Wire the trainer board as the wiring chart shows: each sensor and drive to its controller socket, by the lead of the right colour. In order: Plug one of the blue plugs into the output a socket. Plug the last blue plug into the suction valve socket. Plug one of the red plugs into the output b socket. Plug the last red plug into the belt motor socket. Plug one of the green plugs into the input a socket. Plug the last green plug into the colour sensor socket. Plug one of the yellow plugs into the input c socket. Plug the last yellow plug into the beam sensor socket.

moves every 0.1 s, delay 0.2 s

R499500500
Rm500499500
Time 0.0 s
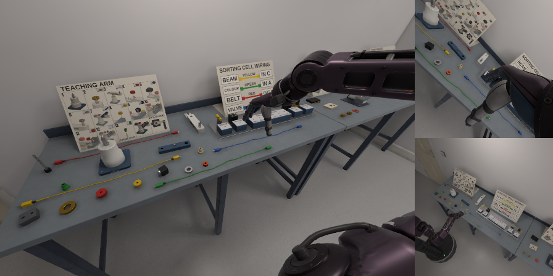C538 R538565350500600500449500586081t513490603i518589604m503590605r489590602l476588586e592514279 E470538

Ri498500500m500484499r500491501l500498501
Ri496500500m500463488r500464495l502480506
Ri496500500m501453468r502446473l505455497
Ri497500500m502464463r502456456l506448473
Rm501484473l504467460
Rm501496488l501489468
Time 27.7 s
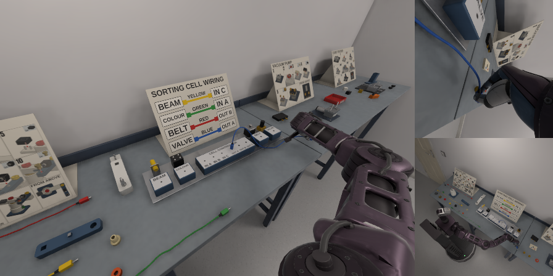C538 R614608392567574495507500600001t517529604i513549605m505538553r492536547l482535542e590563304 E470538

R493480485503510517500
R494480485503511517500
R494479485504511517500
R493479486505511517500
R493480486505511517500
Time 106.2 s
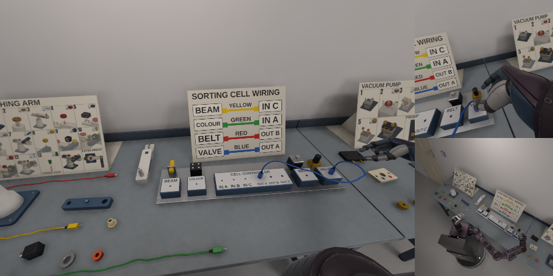C538 R621579337434572524537504593015t513520604i513559605m506536562r492534555l482533550e609554247 E470538

R484479513494497482500
R482485517494496482500
R481492522494496481500
R480498525494497481500
R479503528494497481500
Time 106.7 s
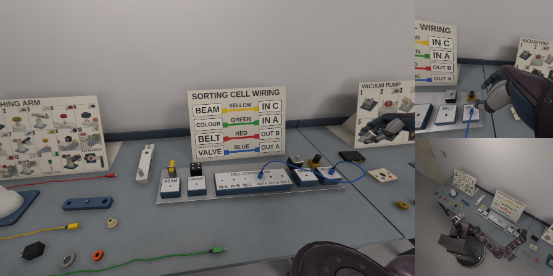C538 R614569343460591511533503594015t513520604i513559605m505536562r492534555l482533550e608539253 E470538

R479506530495497481500
R480508530496497483500
R481508528496497484500
R485506520497498488500
R492503509
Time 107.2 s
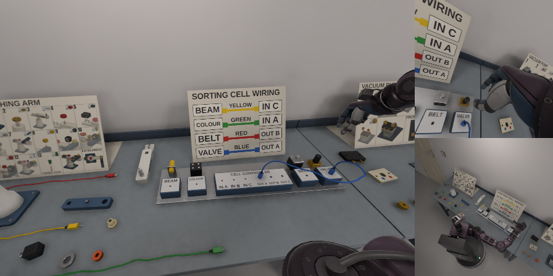C538 R606571356490600501529502596015t513520604i513559605m506536562r492534555l482533550e604532268 E470538

R497500502500500498500
hold
hold
hold
B501503501
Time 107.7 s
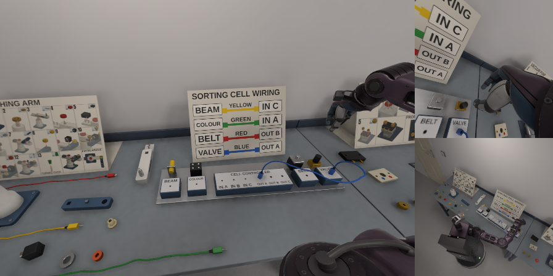C538 R603572360498600498528502596015t513520604i513559605m506536562r492534555l482533550e604532271 E470538

B504509502
B507516504
B509522506
B511529508
B514535510
B517540512
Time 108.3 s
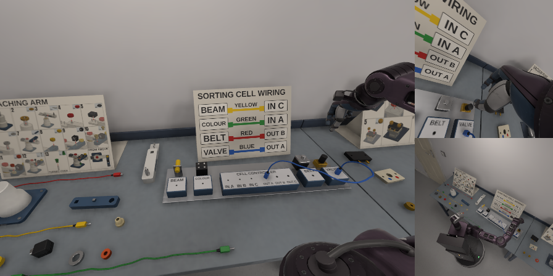C538 R603572360498600498528502596015t513520604i513559605m506536562r492534555l482533550e601532271 E470538

B518545513
B520551514
B522555515
B524559516
B525563517
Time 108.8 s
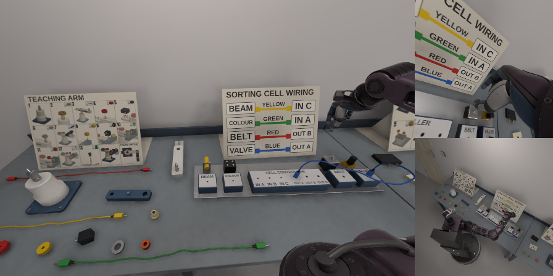C538 R603572360498600498528502596015t513520604i513559605m506536562r492534555l482533550e600532271 E470538

B526567519
B526567519
B527569519
B528570519
B528570520
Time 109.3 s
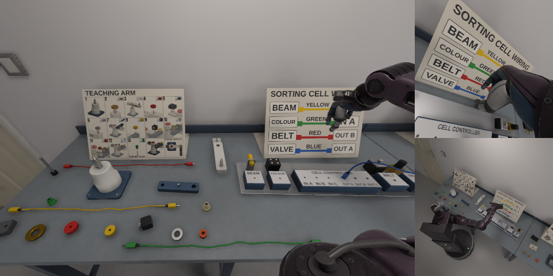C538 R603572360498600498528502596015t513520604i513559605m506536562r492534555l482533550e604532271 E470538

B528569520
B528570520
B527568519
B526566518
B524562517
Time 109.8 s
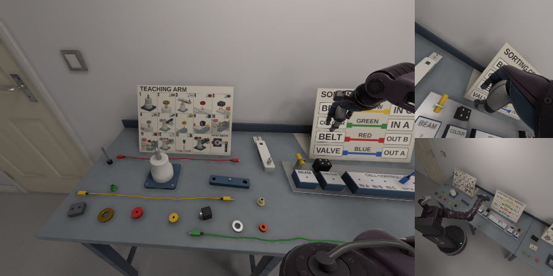C538 R603572360498600498528502596015t513520604i513559605m506536562r492534555l482533550e603532271 E470538

B523559516
B521554515
B520549514
B518544513
B516540511
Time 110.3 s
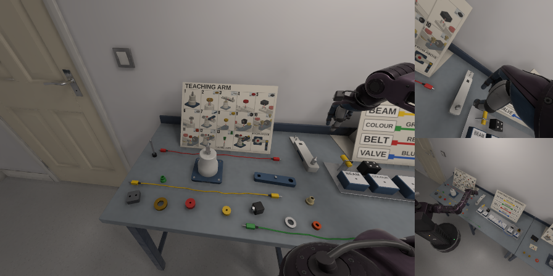C538 R604572360499600498528502596015t513520604i513559605m506536562r492534555l482533550e601532271 E470538

B514534509
B511527508
B509520506
B506514504
B503508502
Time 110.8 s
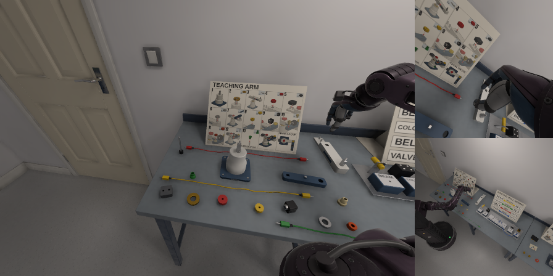C538 R604572360499600498528502596015t513520604i513559605m506536562r492534555l482533550e603532271 E470538

hold
hold
hold
hold
hold
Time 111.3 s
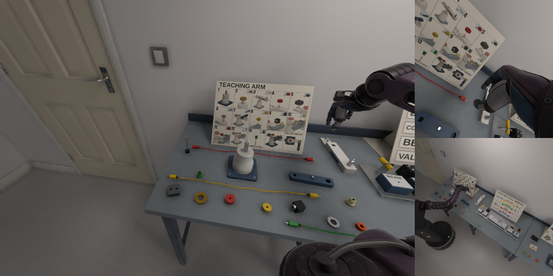C538 R604572360498600498528502596015t513520604i513559605m506536562r492534555l482533550e604532271 E470538

R497508502498499493500
R496517504497498486500
R495524506495497482500
R494524507495497480500
R495523508495497480500
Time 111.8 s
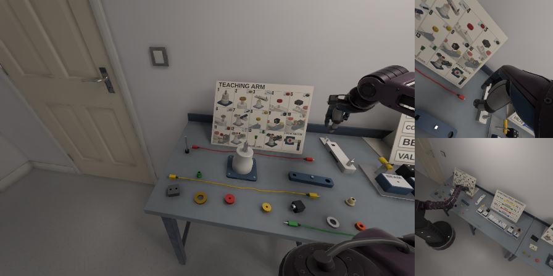C538 R603577361510599496526501597015t513520604i513559605m506536562r492534555l482533550e602531274 E470538

R494523508496496480500
R495525507496497480500
R495528507496497480500
R495533507496497480500
R495539507497497480500
